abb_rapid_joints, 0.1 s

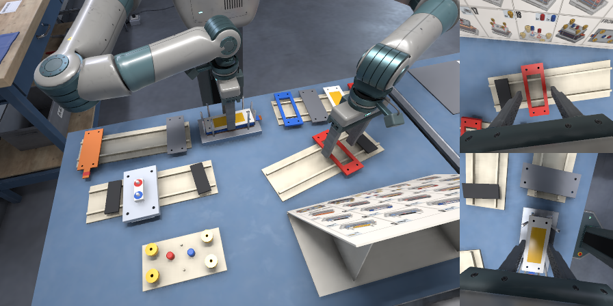R joints 80 24 -85 125 -97 96 9, 446 -47 53, 0 0 -100, -100 -2 0, 57. L joints 85 42 -90 100 -95 87 -107, 618 231 41, 0 0 -100, 25 -97 0, 76. Torso joints 655. Base. Camera 954 -119 603, -56 7 -82, 20 98 -5
T_ROB_R: MoveAbsJ [80.2,23.9,-85.3,125.0,-97.4,95.8,9.3], vmax, fine, tool0;
T_ROB_R: g_MoveTo 56.8;
T_ROB_L: MoveAbsJ [84.9,41.8,-89.9,100.1,-94.5,87.3,-107.0], vmax, fine, tool0;
T_ROB_L: g_MoveTo 76.3;
Set_torso [655.1];
Set_base [0.0,0.0,0.0];

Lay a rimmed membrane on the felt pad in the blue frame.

T_ROB_R: MoveAbsJ [79.7,23.8,-85.7,124.7,-98.0,95.5,9.2], vmax, fine, tool0;
T_ROB_R: g_MoveTo 48.9;
T_ROB_L: MoveAbsJ [83.6,41.6,-90.3,99.7,-95.7,86.1,-107.3], vmax, fine, tool0;
Set_base [-0.2,0.1,0.0];
